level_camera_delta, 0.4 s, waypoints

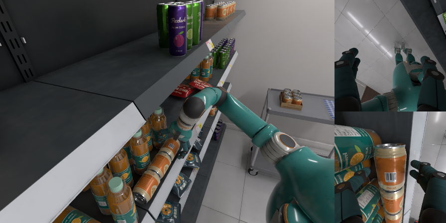R -13 530 550, -36 91 18, 83 40 -39, 85, tips 0 -51 145, 12 50 147, -12 50 147. L 236 433 -47, 0 100 0, -34 0 94, 126, tips 0 75 145, 12 -74 147, -12 -74 147. Camera 578, -3 54 84, 100 5 0

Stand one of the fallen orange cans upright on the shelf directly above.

R497508502499500501491t500506500i500495500m500495500 L500500500
